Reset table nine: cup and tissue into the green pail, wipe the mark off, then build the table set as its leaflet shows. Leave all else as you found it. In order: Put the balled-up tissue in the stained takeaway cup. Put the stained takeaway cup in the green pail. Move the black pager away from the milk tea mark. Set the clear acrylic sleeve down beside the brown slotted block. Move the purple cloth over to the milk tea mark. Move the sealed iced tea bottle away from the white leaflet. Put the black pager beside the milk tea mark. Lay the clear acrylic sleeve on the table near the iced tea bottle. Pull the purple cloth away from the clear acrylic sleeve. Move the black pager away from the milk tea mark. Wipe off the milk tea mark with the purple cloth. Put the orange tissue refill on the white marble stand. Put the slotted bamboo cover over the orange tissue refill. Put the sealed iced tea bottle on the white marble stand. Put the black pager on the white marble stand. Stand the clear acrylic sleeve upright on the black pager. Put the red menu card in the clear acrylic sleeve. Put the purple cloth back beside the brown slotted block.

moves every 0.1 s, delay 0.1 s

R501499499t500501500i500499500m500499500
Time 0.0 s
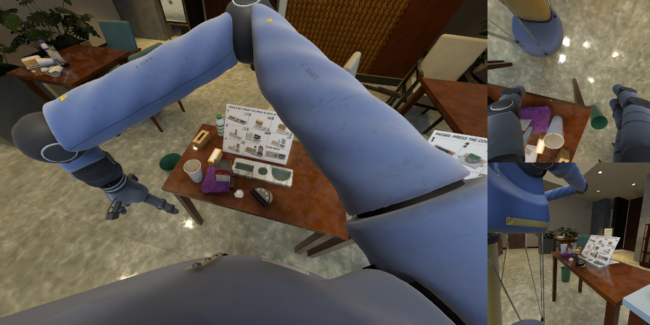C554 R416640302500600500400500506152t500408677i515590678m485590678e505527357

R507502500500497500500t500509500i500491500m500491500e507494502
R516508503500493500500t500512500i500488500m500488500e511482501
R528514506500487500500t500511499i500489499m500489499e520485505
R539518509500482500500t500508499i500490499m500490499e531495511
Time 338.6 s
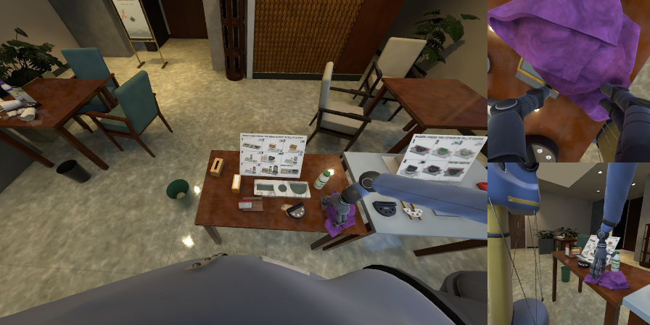C554 R627737337499600504529504404093t500454680i515567678m485572678e688587268

hold
hold
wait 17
R499506497501501501500
R499507496502501501500
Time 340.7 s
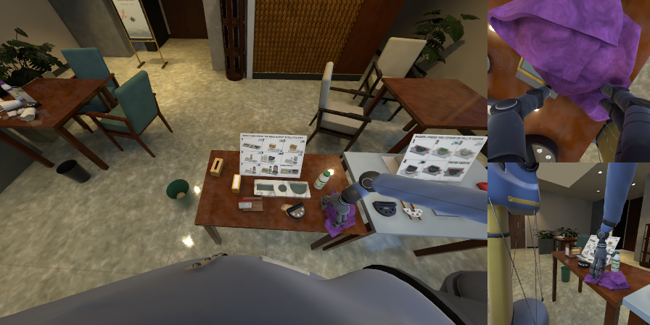C554 R626737337499600504529504404094t500454680i515567678m485572678e688588268

hold
hold
hold
hold
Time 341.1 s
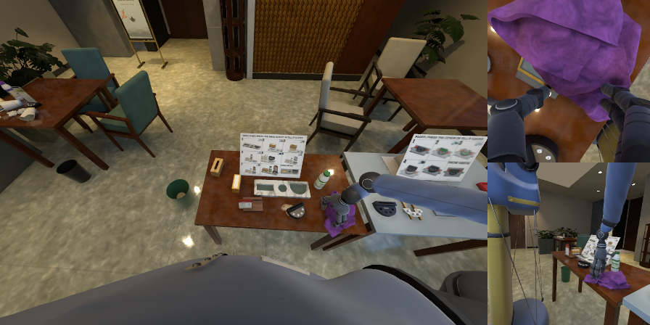C554 R627737337500600505529505404094t500454680i515568678m485573678e689588268

Rt500481498
Rt500482498
Rt500485497
Rt500490495
R499506497502500502500t500492495
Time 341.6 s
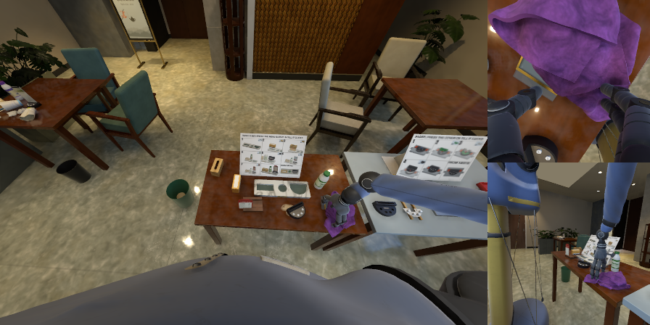C554 R627737336500600505529504404109t500438678i515567678m485573678e688588268

Rt500496496
Rt500505499
Rt500508502
Rt500507503
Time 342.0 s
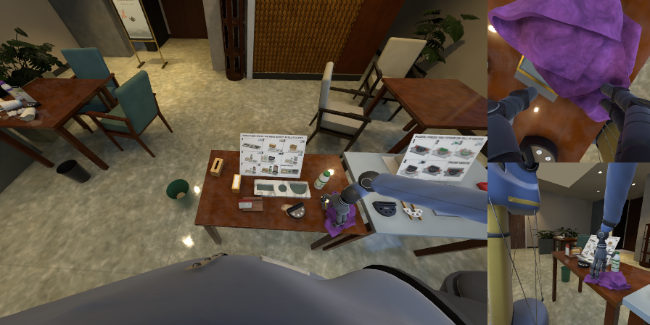C554 R627738336500600504529504404115t500433673i515567678m485573678e688588269

Rt500508503
Rt500513503
Rt500513502
hold
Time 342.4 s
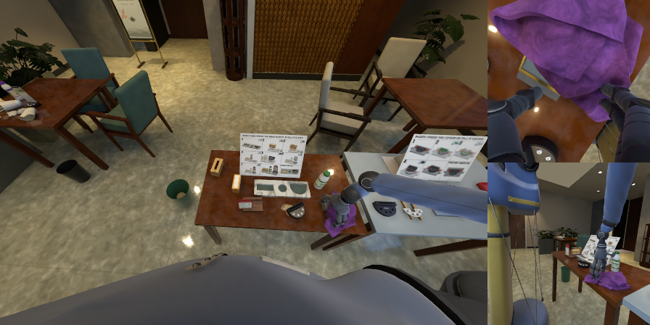C554 R627738337500600504529504404104t500443676i515567678m485573678e688588269

Rt500505501
hold
hold
hold
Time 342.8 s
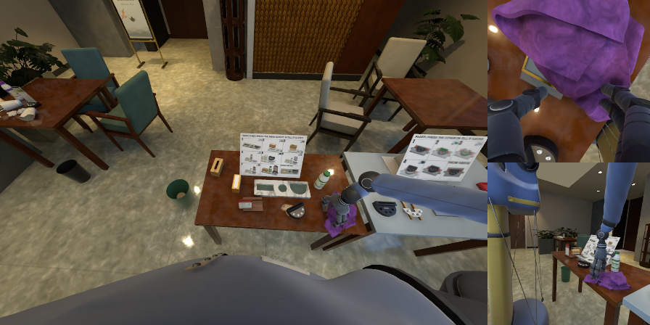C554 R627738337500600504529504404098t500450678i515567678m485573678e688588268

hold
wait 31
R499496496
R499487496
R499480498t500504500
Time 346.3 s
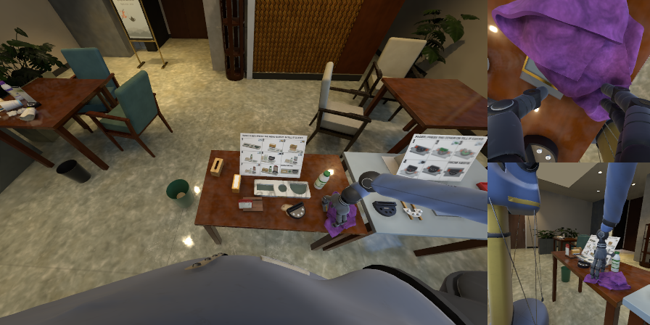C554 R627737336500600504529504404097t500450678i515568678m485573678e689587268

R499475499501502501500
R499479501500510501500
R499486502499519500500
R501491503498527500500
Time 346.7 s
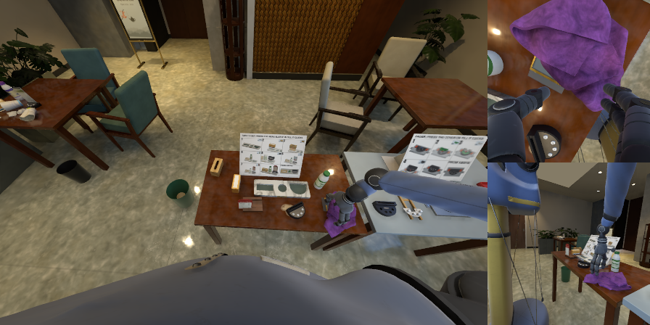C554 R626728336498600506522506403096t500454678i515572678m485573678e690583264

R502492504498531500500e499499505
R502492504498533500500e499498506
R502491504498533500500
R502491503498533500500
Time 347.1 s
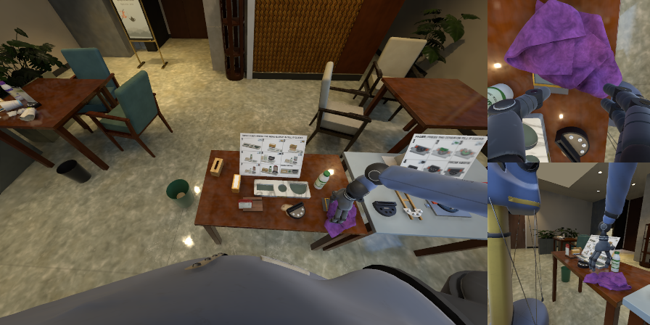C554 R627725337500600503477503403096t500454678i515572678m485573678e690582265

R501492502498533500500
R501493503499533500500
R501494502499533500500
R501494503500533500500
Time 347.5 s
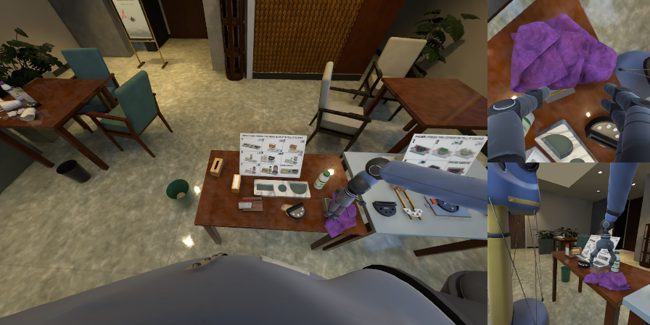C554 R628722339500600501437501422096t500454678i515572678m485573678e690583266

R501494503500533499500
R502494503500533499500e500499501
R501494503500533500500e500498501
R501495502500533500500e501498499
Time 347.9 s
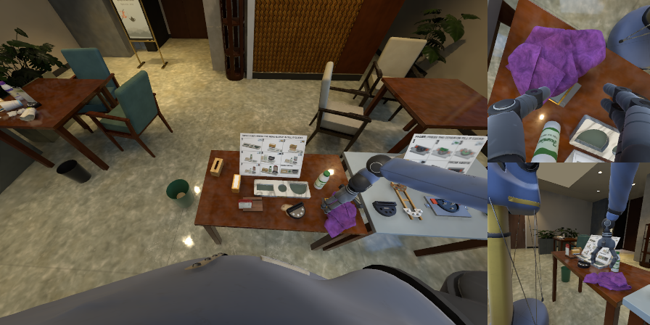C554 R630720340501600500405501469096t500454678i515572678m485573678e690583266

R501495502500533500500
R502496502500533500500
R502497502500533500500
R502496503500533499500
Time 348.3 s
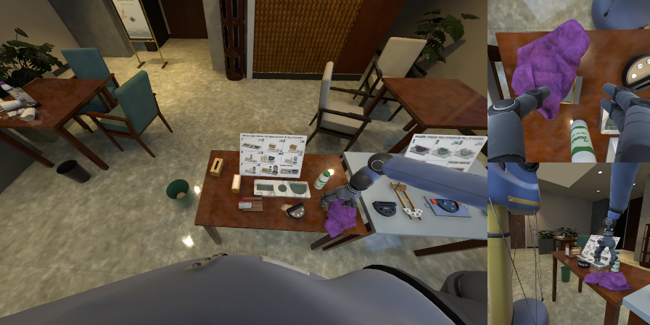C554 R630718342500600500401500513096t500454678i515572678m485573678e690583266

R501496503500533499500
R501497503500533500500
R501497502500533500500
R501497502500533500500
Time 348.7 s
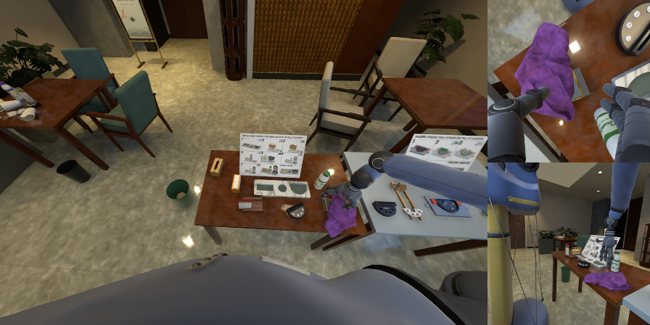C554 R632717343500600499424500565096t500454678i515572678m485573678e690584265

R501498502500533500500e500500501
R501498502500533499500
R501498503500533499500
R501498503501533500500
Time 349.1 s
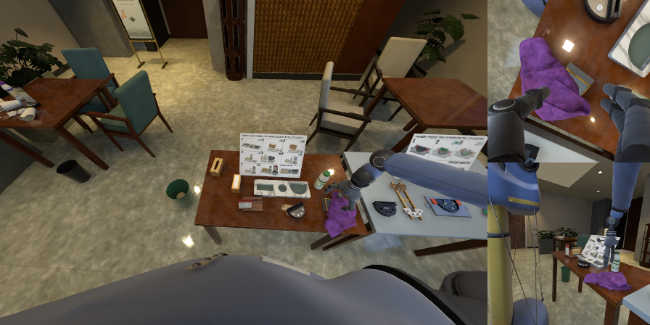C554 R633717345500600499465501594096t500454678i515572678m485573678e689584266

R502499501501533500500
R502498501500531500500
R501498502500528500500
R500498502500521500500
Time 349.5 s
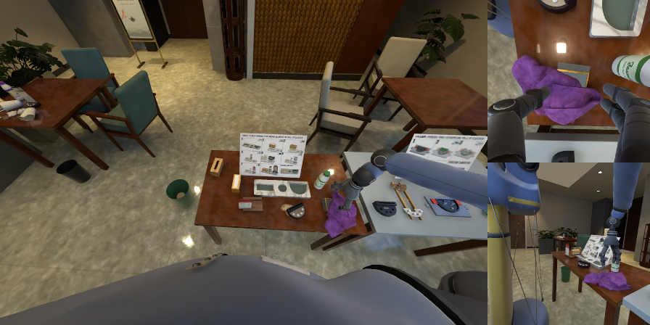C554 R634717346499600500515501599096t500454678i515572678m485573678e689586265

R499499500500514499500
R499499499500507499500
R499498499500502500500e500498501
Re501495501
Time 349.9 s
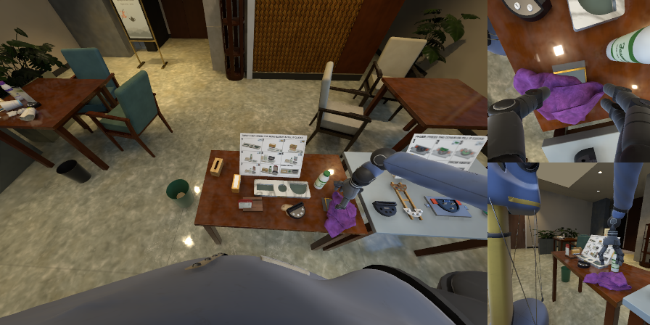C554 R634717346500600499538501593096t500454678i515572678m485573678e689586265

hold
hold
Rt500487498i500496500m500496500
Rt500495498i500488500m500488500
